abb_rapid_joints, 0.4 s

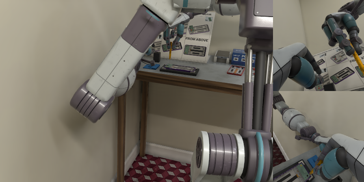R joints 109 11 -97 82 -60 53 129, 639 249 938, -9 7 -99, -32 94 10, 0, tips 22 46 153, 25 67 155, 9 56 78. L joints 15 34 1 108 23 10 24, 706 348 906, 88 -31 -36, -41 -10 -91, 0, tips 22 -45 154, 25 -71 155, 9 -55 93. Torso joints 463. Base. Camera -818 214 1254, 92 13 -37, 15 -99 3
T_ROB_R: MoveAbsJ [109.0,11.2,-96.5,81.6,-60.1,52.6,129.1], vmax, fine, tool0;
T_ROB_R: g_MoveTo 0.0;
T_ROB_R: Set_thumb [22.1,46.1,152.8];
T_ROB_R: Set_index [24.7,67.1,155.1];
T_ROB_R: Set_middle [8.9,56.0,78.4];
T_ROB_L: MoveAbsJ [14.5,33.7,0.6,107.7,22.9,10.3,24.0], vmax, fine, tool0;
T_ROB_L: g_MoveTo 0.0;
T_ROB_L: Set_thumb [22.0,-45.3,153.7];
T_ROB_L: Set_index [24.6,-70.9,155.0];
T_ROB_L: Set_middle [8.6,-54.5,92.6];
Set_torso [463.4];
Set_base [0.0,0.0,0.0];

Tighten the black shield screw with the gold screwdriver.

T_ROB_R: MoveAbsJ [107.0,5.8,-93.0,71.8,-55.1,68.8,109.6], vmax, fine, tool0;
T_ROB_R: g_MoveTo 0.3;
T_ROB_R: Set_thumb [26.0,64.4,146.0];
T_ROB_R: Set_index [27.9,49.4,148.1];
T_ROB_R: Set_middle [8.8,56.0,78.7];
T_ROB_L: MoveAbsJ [14.5,33.8,0.6,107.7,22.9,10.4,24.0], vmax, fine, tool0;
T_ROB_L: g_MoveTo 0.6;
T_ROB_L: Set_thumb [21.8,-45.4,153.7];
T_ROB_L: Set_index [24.4,-70.8,155.6];
T_ROB_L: Set_middle [8.6,-55.1,92.7];
Set_base [0.0,0.1,0.0];
